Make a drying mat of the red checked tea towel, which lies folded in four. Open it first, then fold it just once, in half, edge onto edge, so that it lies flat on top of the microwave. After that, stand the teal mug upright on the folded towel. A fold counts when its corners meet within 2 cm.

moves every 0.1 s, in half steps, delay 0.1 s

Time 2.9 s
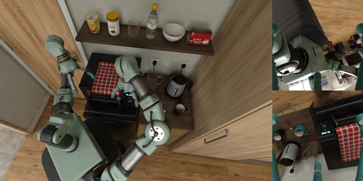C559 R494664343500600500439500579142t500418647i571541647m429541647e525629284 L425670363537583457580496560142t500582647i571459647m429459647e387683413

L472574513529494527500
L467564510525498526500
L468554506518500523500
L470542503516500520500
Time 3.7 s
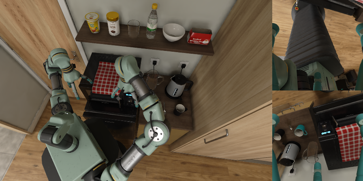C559 R494664343500600500439500579142t500418647i571541647m429541647e525629284 L416690368515597480578501562142t500582647i571459647m429459647e366681407

hold
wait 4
L499496494
L498494490
hold
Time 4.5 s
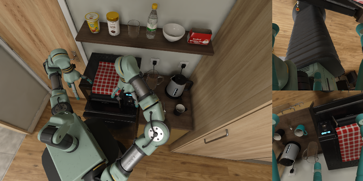C559 R494664343500600500439500579142t500418647i571541647m429541647e525629284 L416690368515597480578501562142t500582647i571459647m429459647e366681407

hold
hold
R499498496502498500500t500501500i499500500m501500500 L502500498t500499500i499500500m501500500
R503502493506494501500t500509500i492496500m508496500 L511508514502500502500t500491500i492505500m508505500e484496491
R508508490514486501500t500512500i490494500m510494500 L524518534507500505500t500488500i490506500m510506500e486492492
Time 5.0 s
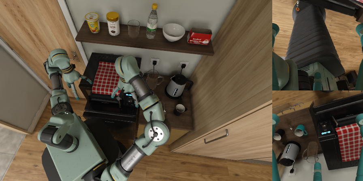C559 R494664343500600500439500579142t500418647i571541647m429541647e525629284 L416690367515597480578501562142t500582647i571459647m429459647e366681407

R516514485523476504500t500511500i491494500m509494500 L539528560512502508500t500489500i490506500m510506500e487490494
R521518482527470505500t500508499i491495499m509495499 L552536576514502510500t500492500i491505500m509505500e509492503
R525520481531466505500t500506500i491495500m509495500 L558542585516502509500t500494500i490505500m510506500e513492504
R525520483531466505500t500505500i491495500m509495500 L558544589516500509500t500495500i492505500m508505500e524498510
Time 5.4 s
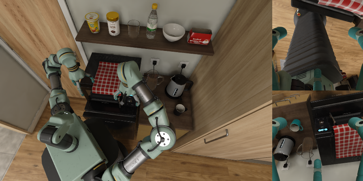C559 R496666342498599511430491571119t500432647i558534647m442534647e532634280 L421694377511598484579501561119t500568647i559466647m441466647e365680406

R524520484531466505500t500506500i490494500m510494500 L556544590518500511500t500495500i497502500m503502500e526494512
R520518484531466505500t500507500i490494500m510494500 L555544590518502511500t500495500e537492514
R518518485531464505500t500508500i490494500m510494500 L552548584518502509500t500495501i488507500m512507500e535492512
R520518484533466504500t500508500i490494500m510494500 L550552578516502507500t500501500i498501500m502501500e533500512
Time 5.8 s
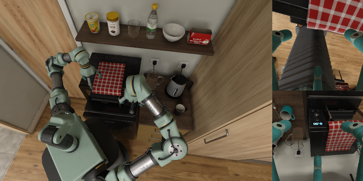C559 R500670340491596528418477552096t500440647i547527647m453527647e543644272 L431702393504600493579501561105t500561647i552470647m448470647e369679408

R522518486533466502500t500508500i490494500m510494500 L547562573t500497500i495503500m505503500e528512511
R522520488535470500500t500508500i490494500m510494500 L542570568t500499499i504497499m495497499e524524510
R519516491528474499500t500508500i491495500m509495500 L532566553
R511512492522482498500t500512500i495497500m505497500 L521552539502500500500
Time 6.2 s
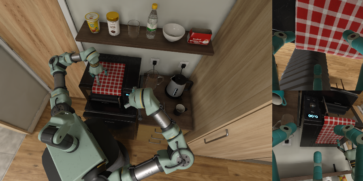C559 R504673339483588544410468529071t500450647i535520647m465520647e551656265 L439713406500600499580501560095t500558647i547473647m453473647e374680410

R505504493512488498500t500512500i496498500m504498500 L511528518i502499500m499499500
Rt500508500i499499500m501499500
Rt500507498i488493496m512493496
Rt500503500i499500500m501500500
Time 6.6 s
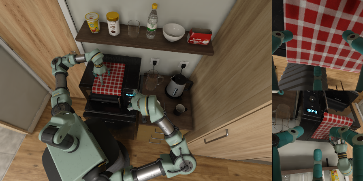C559 R505675339479584550407467518054t500463647i529517647m471517647e554661261 L442720412500600499580500560100t500558647i550471646m450471646e375683410

Rt500507499i493496498m507496498
Rt500501501i505503502m495503502
Ri504502501m496502501
L500496498
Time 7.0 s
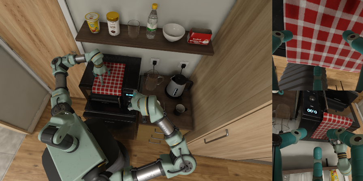C559 R505675338479584550407467518041t500469646i524514646m476514646e554661261 L442720412500600500580500560100t500558647i550471646m450471646e375683410

R499496494 L500496498
hold
hold
hold
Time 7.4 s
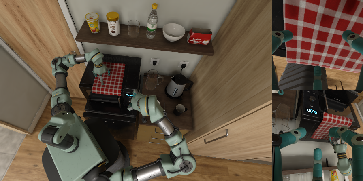C559 R505675338479584550407467518049t500467647i528516647m472516647e554661261 L442720412500600500580500560100t500558647i550471646m450471646e375683410

hold
R499498496 L500500498
L500504498
L499508496
L499510496
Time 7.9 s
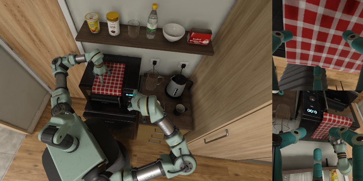C559 R505675338479584550407467518049t500467647i528516647m472516647e554661261 L442721412500600500580500560100t500558647i550471646m450471646e375683410

L499512496
L499512496
L499510496
L499508496
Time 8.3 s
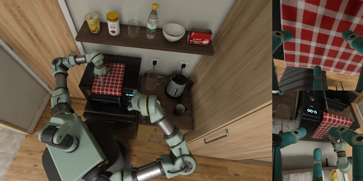C559 R505675338479584550407467518049t500467647i528516647m472516647e554661261 L442723412500600500580500560100t500558647i550471646m450471646e375684410

L499506496
L499504496
L499504496
L499504496
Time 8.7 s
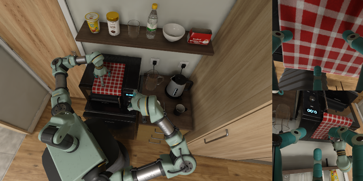C559 R505675338479584550407467518049t500467647i528516647m472516647e554661261 L442725412500600500580500560100t500558647i550471646m450471646e374685410

L499504496
L499504496
L499504496
L500504498
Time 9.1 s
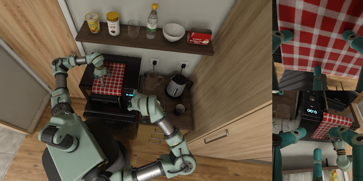C559 R505675338479584550407467518049t500467647i528516647m472516647e554661261 L442726412500600500580500560100t500558647i550471646m450471646e374685410

L500504498
L499496496
L499496496
hold
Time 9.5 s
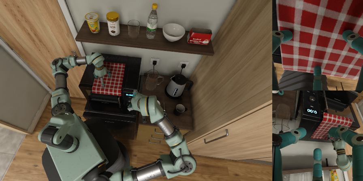C559 R505675338479584550407467518049t500467647i528516647m472516647e554661261 L442726412500600500580500560100t500558647i551471646m450471646e374685410

hold
Li499501501
hold
hold
R501502496504498499500 L504502499500496500500
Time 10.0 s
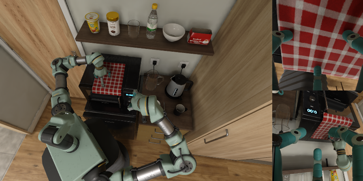C559 R505675338479584550407467518049t500467647i528516647m472516647e554661261 L442726412500600500580500560100t500558647i550471647m450471646e374685410

R504508497508494497500 L511506502500488500500
R504512497513488494500 L513506504500476500500i499500500
R506512497521482490500 L514506501500468498500
R506512499524476488500 L514504501500460498500i497502500
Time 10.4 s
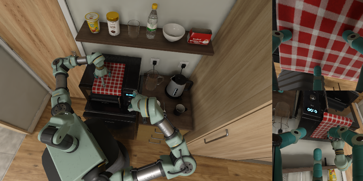C559 R506676338479583552406468514049t500467647i528516647m472516647e555663260 L443726412499600500576500565102t500558647i552470647m450471646e376685411

R506514499528474487500 L514504501500458498500i495502500
R506516499528474487500 L515504503500456498500i494501501m499501500
R506516499528476487500 L515504503500456498500i494501501
R506516499526476487500 L517504503500456498500m499502500
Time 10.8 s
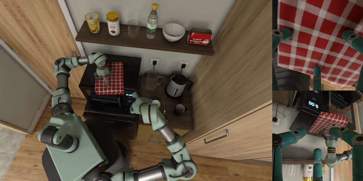C559 R507678339477575562404474495049t500467647i528516647m472516647e557671256 L446726413499600500559500581102t500558647i553471646m450470646e378686411

R504518499526476487500 L517504505502454498500i493500501
R504518501528476487500 L519504505502454498500
R504518501528476485500 L519504507502456498500
R504516501527478483500 L519504507500456498500i493500501m500502501
